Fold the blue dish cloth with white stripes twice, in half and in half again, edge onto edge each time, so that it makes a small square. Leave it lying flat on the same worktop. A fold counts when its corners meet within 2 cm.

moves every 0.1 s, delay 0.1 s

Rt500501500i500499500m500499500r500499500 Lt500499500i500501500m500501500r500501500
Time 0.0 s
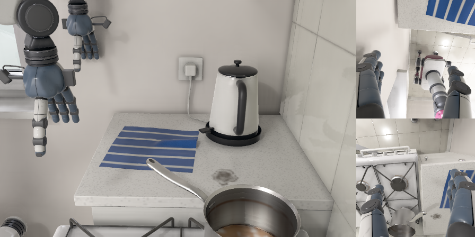C525 R433581408500600500503500600126t500425645i523574647m500574647r477574647e366499372 L423572519500600500497500400126t500576645i523426647m500426647r477426647e351482506

R503500505500495500500t500509500i500491500m500491500r500491500 L506501497500506500500t500491500i500509500m500509500r500509500
R508500512500486500500t500512500i500488500m500488500r500488500 L515502493500516500500t500488500i500512500m500512500r500512500
R514500519500478500500t500511499i500489499m500489499r500489499 L525503490500525500500t500489500i500511500m500511500r500511500
R517501524500473500500t500508499i500490499m500490499r500490499 L532504487500531500500t500492500i500511500m500511500r500511500
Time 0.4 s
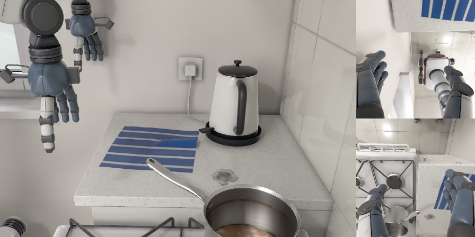C525 R434581411500600500494500600115t500432646i523565647m500565647r477565647e368501373 L426573517500600500486500401116t500568645i523434647m500434647r477434647e353483507

R518500528500469500500t500507500i500489500m500489500r500489500 L535505485500535499500t500493500i500511500m500511500r500511500
R519500529500467500500t500506500i500488500m500488500r500488500 L537505484500538499500t500494500i500511500m500511500r500511500
R519500529500467500500t500507500i500488500m500488500r500488500 L536505484500538499500t500494500i500511500m500511500r500511500
R519501527501469500500t500507500i500488500m500488500r500488500 L535505485500535499500t500493499i500511500m500511500r500511500
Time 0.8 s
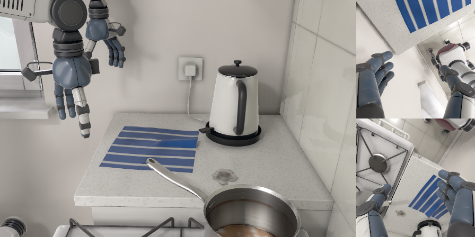C525 R442580422500600500452500588093t500441645i523552647m500552647r477552647e376507380 L440574511500600501440500420094t500559646i523448647m500448647r477448647e365490512

R517501525501471500500t500508499i500495500m500495500r500495500 L532506486500533499500t500492499i500511500m500511500r500511500
R515500524500473500500t500509499i500495500m500495500r500495500 L530506487500531499500t500491500i500504500m500504500r500504500
R515500524500474500500t500510500i500496500m500496500r500496500 L529507487500530500500t500490500i500504500m500504500r500504500
R516501523500474500500t500511500 L530507487500530500500t500490500
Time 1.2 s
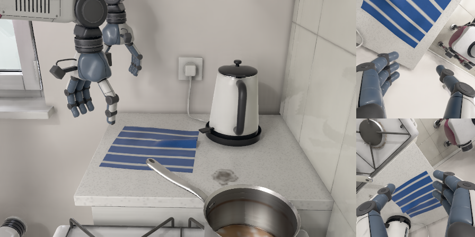C525 R450581434499600500417499555073t500451645i523541647m500541647r477541647e383516390 L456577504501600500407501464073t500550645i523459647m500459647r477459647e377500514

R515501521501475500500t500503500i500497500m500497500r500497500 L528507488500528499500t500499500
R513500520501477500500t500512499i500491499m500491499r500491499 L525507489500525499500t500490499i500508499m500508499r500508499
R510500516500482499500t500502500i500499500m500499500r500499500 L520506491500520499500t500496500i500501500m500501500r500501500
R507501512500487499500t500512499i500496500m500496500r500496500 L514505494500515500500t500496500
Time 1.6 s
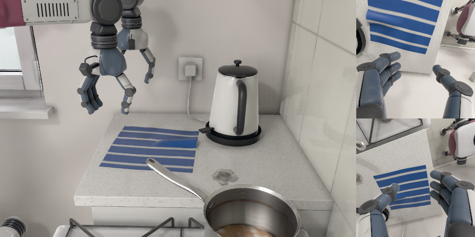C525 R456581443498600500403498523057t500460645i523535646m500535646r477535646e388524402 L467580499501600500400501503060t500542645i523464646m500464646r477464646e387514513

R504500506500493500500t500499500i500504500m500504500r500504500 L508502496500509500500t500499500
R502500502i500503500m500503500r500503500
hold
hold
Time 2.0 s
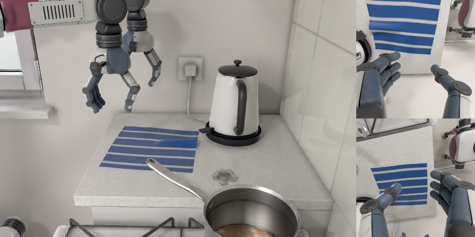C525 R458581445498600500401498514058t500462645i523537646m500537646r477537646e389528408 L470581498501600500401501514060t500540645i523462647m500462647r477462647e391521511

hold
R500503500 L501504500
R501510500e504507494 L501511500e502505501
R501520500e509514488 L502520500500500501500e504508501
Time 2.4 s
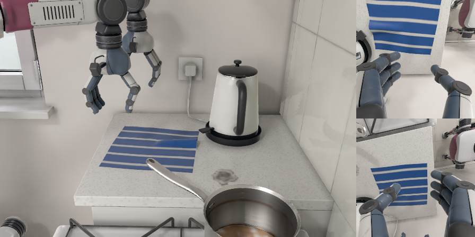C525 R458582445498600500401498514060t500461645i523538646m500538646r477538646e389528408 L470582498501600500401501514060t500540645i523462647m500462647r477462647e391521511

R503528500500500501500e511519486 L503528500e505509500
R503528500e512519486 L503528500500500501500e504507500
R500525500500500501500e512519486 L499526500e504507500
R500521500e511515486 L500521500e503505501
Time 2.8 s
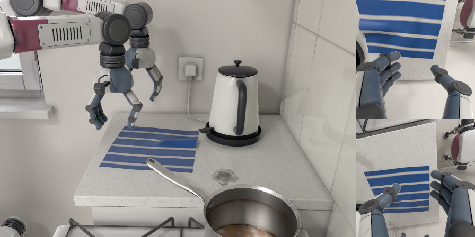C525 R459594445497600500401497514060t500460645i523538646m500538646r477538646e393536402 L471594498500600500401500514060t500540645i523462647m500462647r477462647e393526511

R500520500e510514487 L500519500e504505501
R500518500e510513488 L500518500e504505501
R500517500e510513489 L500517500e504505501
R500515500500500501500e510513489 L500515500e504505501
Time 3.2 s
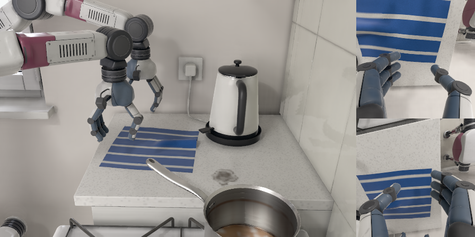C525 R459602445497600500401497514060t500460645i523538646m500538646r477538646e398542396 L471602498500600500401500514060t500540645i523462647m500462647r477462647e394527512

R500518500e512515488 L500518500e504506500
R500521500e513517485 L500521500e504507500
R500520500e513517484 L500519500e502506500
R498513500500500499500e512515484 L498512500e500504501
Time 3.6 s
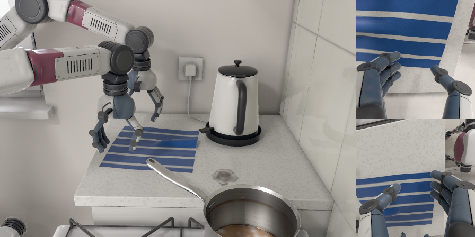C525 R459611445496600500401496514060t500460645i523538646m500538646r477538646e403548391 L471611498499600500401499514060t500540645i523462647m500462647r477462647e396530512

R497505500500500498500e509511486 L497505500500500499500e497501501
R498498499 L497498500500500499500e495498500
R498496500 L498496501500500499500
R499498500500500500500 L499498501
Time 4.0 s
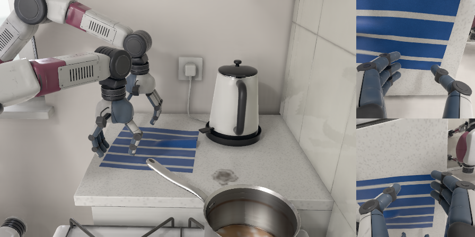C525 R458612445499600500401499514060t500460645i523538646m500538646r477538646e406553385 L470612498501600500401501514060t500540645i523462647m500462647r477462647e394530512

R500503501
hold
R502502500 L502502499
R515500505 L512500498
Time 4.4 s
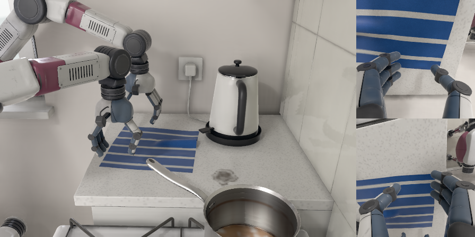C525 R458612445498600500401498514060t500460645i523538646m500538646r477538646e406553386 L470612498501600500401501514060t500540645i523462647m500462647r477462647e394530512

R533502511 L526501497
R543506514 L534505497
R541505513 L532505497
R525500508 L519501497500499500500
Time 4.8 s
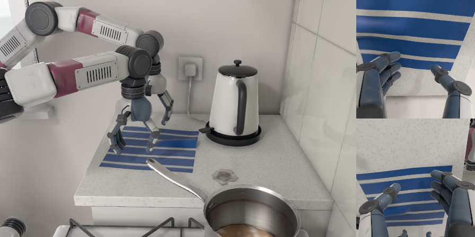C525 R469613449498600500401498514060t500460645i523538646m500538646r477538646e409559398 L479613497501600500401501514060t500540645i523462647m500462647r477462647e401538511

R509499504 L507500499
hold
L500501499
hold
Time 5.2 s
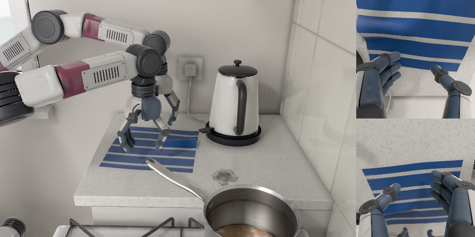C525 R476613451498600500401498514060t500460645i523538646m500538646r477538646e410563408 L484612496501600500401501513060t500540645i523462647m500462647r477462647e406544509

hold
R500503500 L500503500
R501509500500499501500e506510495 L501509500e503504499
R501512500e510515490 L502512500e503505498
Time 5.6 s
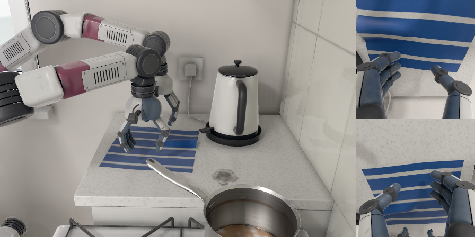C525 R476613451499600500401499514060t500460645i523538646m500538646r477538646e410563408 L484613496501600500401501513060t500540645i523462647m500462647r477462647e406544509

R501507499500500500500e508511488 L501507500e500501498
R500496499e502502493 L499496500e497496498
R497493500 Le496496498
hold
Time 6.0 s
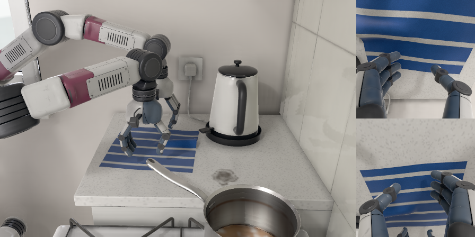C525 R476615451498600500401498513060t500460645i523538646m500538646r477538646e413567404 L484615496501600500401501513060t500540645i523462647m500462647r477462647e406544509

L503505500
R501502500
R499499500 L499500500
R502503500 L500503500
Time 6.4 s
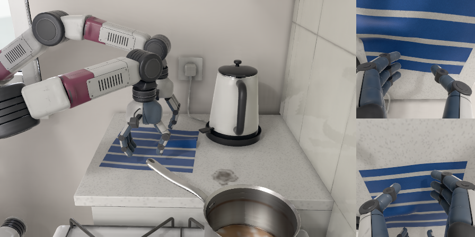C525 R476615451498600500401498513060t500460645i523538646m500538646r477538646e413568404 L484615496501600500401501513060t500540645i523462647m500462647r477462647e406545508

R505509500 L502509500
R506510500 L502511499
R503509500 L500509499
R501510500 L500509499
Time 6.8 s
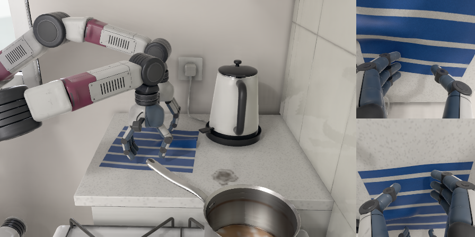C525 R478618451498600500401498514060t500460645i523538646m500538646r477538646e414569405 L484619496501600500401501513060t500540645i523462647m500462647r477462647e407546508

R501511500 L501511500
R501510500 L501511500
R500507500 L500506500
L499502500
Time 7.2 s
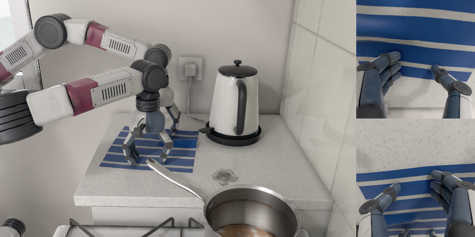C525 R478623451498600500401498513060t500460645i523538646m500538646r477538646e414571405 L485623496501600500401501513060t500540645i523462647m500462647r477462647e407547508

hold
hold
hold
R500501500 L500502500
R500504500 L500505500
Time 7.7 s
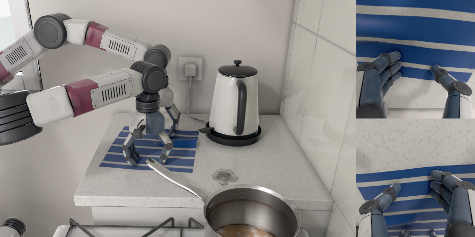C525 R478623451498600500401498513060t500460645i523538646m500538646r477538646e414572405 L484623496501600500401501513060t500540645i523462647m500462647r477462647e407547508

R500507500 L500507500
R500507500500500500500 L500507500
hold
L501506500
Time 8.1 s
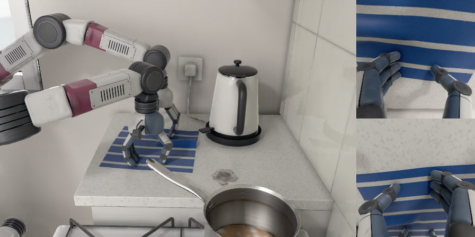C525 R477623451499600500401499514060t500460645i523537646m500537646r477537646e414572404 L484623496501600500401501513060t500539645i523462647m500462647r477462647e407547508

R501506500t500501501 L501505500
R501505500i500502501m500501501
R501504500r500501501 L501504500
hold
Rm500502501 L501504500499501500500t500501500i500500499
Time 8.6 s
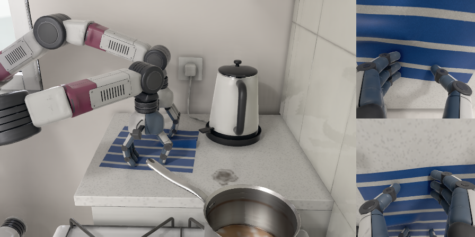C525 R478623451499600500401499514060t500460645i523538646m500537647r477538647e414572404 L484623496501600500401501513060t500540645i523462647m500462647r477462647e408547508

Rt500501500 Lm500500499
Rr500501500 L501504500500500500500
Rm500502500 Li500500501
Lm500500501
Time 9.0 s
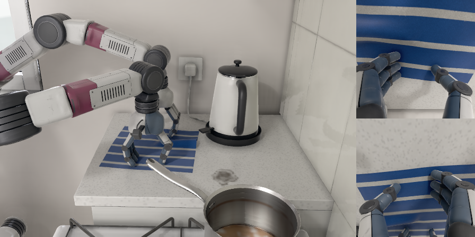C525 R478623451499600500401499514060t500460645i523538647m500538647r477538647e414572404 L484623496501600500401501514060t500540645i523462646m500462646r477462647e407547508

Rt500505500i500495500m500495500r500495500 Lt500495501i500505501m500505501r500505500
R500503500m500495500 Lt500495500i500505500
Ri500495500m500495500r500495500 L500503500i500505500m500505500r500505500
Rt500505500i500495500m500495500r500495500 L501503500t500495500i500505500m500505500r500505500
Rt500505500i500495500m500495500r500495500 Lt500495500i500505500m500505500r500505500
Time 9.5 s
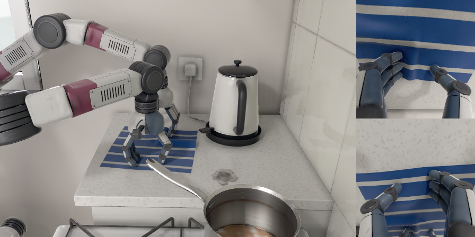C525 R477623451499600500401499514055t500463645i523535647m500535647r477535647e414572404 L484623496501600500401501514054t500538645i523466647m500466647r477466647e407547508

Rt500505500i500495500m500495500r500495500 Lt500495500i500505500m500505500r500505500
Rt500505500i500495500m500495500r500495500 Lt500495500i500506500m500505500r500505500
Rt500505500i500495500m500495500r500494500 Lt500495500i500506500m500505500r500505500
R501504500t500505500i500495500m500495500r500494500 Lt500495500i500506500m500505500r500505500
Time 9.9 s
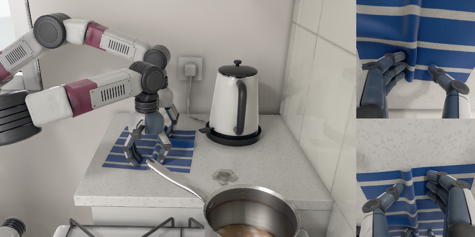C525 R478623451499600500401499514045t500467645i523529647m500529647r477529647e414571404 L484623496501600500401501514044t500533645i523472647m500472647r477471647e407547508

Rt500505500i500495500m500495500r500494500 L501504500t500495500i500506500m500505500r500505500
Rt500505500i500495500m500495500r500494500 Lt500495500i500506500m500505500r500505500
Rt500505500i500495500m500495500r500494500 Lt500495500i500506500m500505500r500505500
Rt500505500i500495500m500495500r500494500 Lt500495500i500506500m500505500r500505500
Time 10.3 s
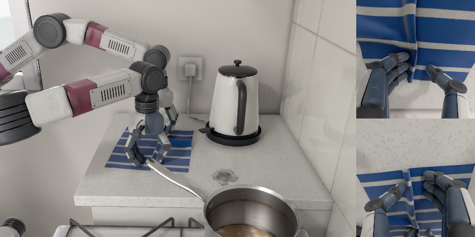C525 R478623451499600500401499514034t500471645i523523647m500523647r477522647e414571404 L484623496501600500401501514033t500529645i523479647m500478647r477477646e407547508

Rt500505500i500495500m500495500r500494500 Lt500495500i500506500m500505500r500505500
Rt500505500i500495500m500495500r500494500 Lt500495500i500506500m500505500r500505500
Rt500505500i500495500m500495500r500494500 Lt500496500i500506500m500505500r500505500
Rt500505500i500495500m500495500r500494500 Lt500496500i500506500m500505500r500505500
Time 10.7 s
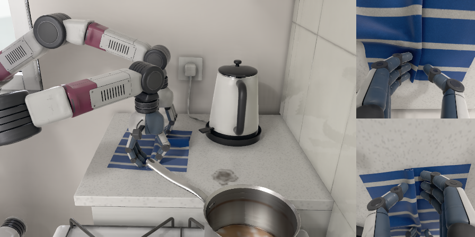C525 R478623451499600500401499514023t500476645i523517647m500517647r477515647e414572404 L484623496501600500401501514023t500524645i523485647m500484647r477483646e407547508

Rt500505500i500495500m500495500r500494500 Lt500496500i500506500m500505500r500505500
Rt500504500i500495500m500495500r500495500 Lt500496500i500506500m500505500r500504500
Rt500504500i500495500m500495500r500495500 Lt500496500i500506500m500505500r500504500
Rt500504500i500495500m500495500r500495500 Lt500496500i500505500m500505500r500504500
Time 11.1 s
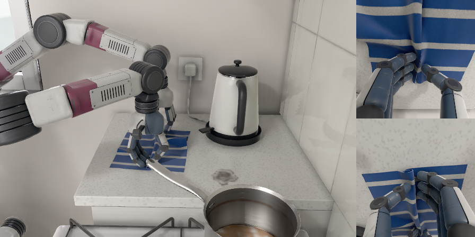C525 R478623451499600500401499514012t500482645i523511646m500511647r477509647e414572404 L484623496501600500401502514012t500519644i523492647m500489647r477489646e407547508

Rt500504500i500495500m500495500r500495500 Lt500496501i500505500m500505500r500504500
Rt500504500i500495500m500495500r500495500 Li500504500m500505500r500504500
Rt500504500i500495500m500495500r500495500 Lt500496500m500505500r500504500
Rt500504500i500495500m500495500 Lt500495500m500505500r500504500
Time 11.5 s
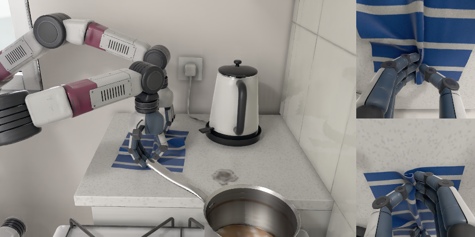C525 R478623451499600500401499514004t500485645i523506647m500506647r477503647e414572404 L484623496501600500401502514003t500515645i523498647m500495647r477493646e407547508

Rt500505500i500496500m500495500 Lr500504500
Rm500499500 Lt500499500m500501499r500504500
Rt500503498m500497498r500498499 Lt500496498i500502499m500504498r500501499
Rt500507497i500497498m500494497r500497498 Lt500492497i500504499m500506498r500502499
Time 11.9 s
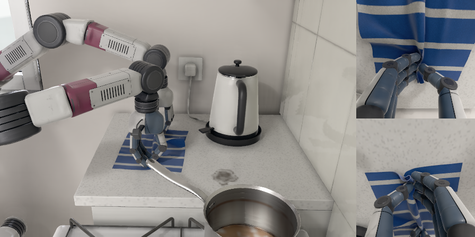C525 R478623451499600500401499514000t500487646i523501647m500505648r477500647e414572404 L484623496502600500401502514001t500514646i523499647m500496648r477498646e407547508

Rt500508496r500497498 Li500504498m500507498
Rt500508497i500497499m500493498
hold
hold
hold
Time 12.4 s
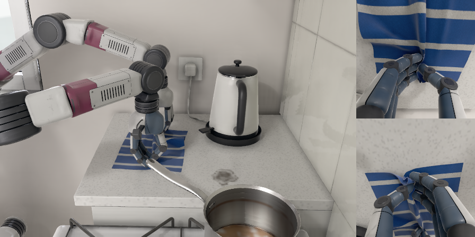C525 R478623451499600500401499514000t500487645i523498645m500505647r477498645e414572404 L484623496502600500401502514001t500514645i523502645m500496648r477499646e407547508

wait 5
R501499500 L501498501500500501500
R501492501 L501492501500500502500
R501482501500500498500 L501482500
R500474500500500496500 L500474500500500499500
R502468499499500493500 L502467499500500495500
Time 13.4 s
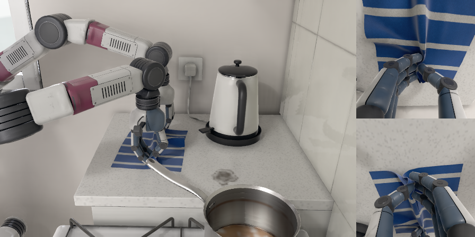C525 R478619451499600500401499514000t500488645i523498645m500505648r477498645e414570404 L485619496500600500401500514001t500513645i523503645m500495648r477499646e407547508

R506466499498500490500 L506466499499500492500
R510466499498500487500 L510466499499500490500
R512468498498500485500 L513468499499500489500
R516474498498500483500 L517474498498500487500
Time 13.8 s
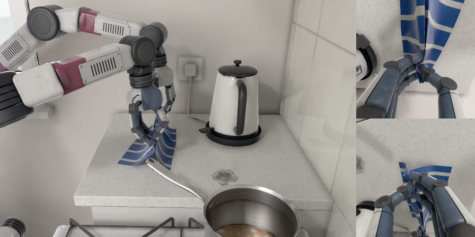C525 R481605450514599498402514513000t500488645i523498645m500505648r477497645e411561403 L487604496510599499401511514001t500513645i523503645m500495648r477499646e402540509

R520481498498500482500 L520480498498500486500
R520488498498500484500 L520488498498500488500t500493497
R517493498499499488500 L518493498499500490500
R510497499499499493500 L511498499
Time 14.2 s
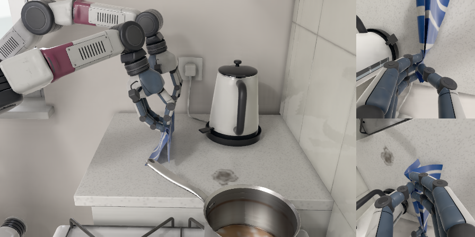C525 R487596449535594495407535513000t500488645i523497645m500505648r477497645e408555400 L494595495527596496405527513001t500513645i523503645m500495648r477499646e400537509

R504500499500500497500 L504500499500500498500
hold
R500501500 L500501500
hold
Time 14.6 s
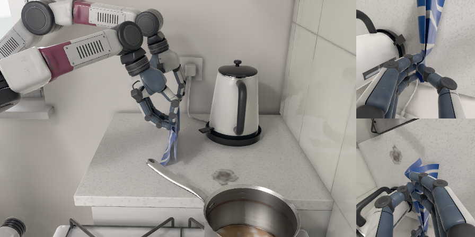C525 R491594449543590495411544512000t500488645i523497645m500505648r477497645e408554399 L498594494533594496407534513000t500513645i523503645m500495648r477499646e400537509

hold
R500502500
R500503500 L500502500
hold
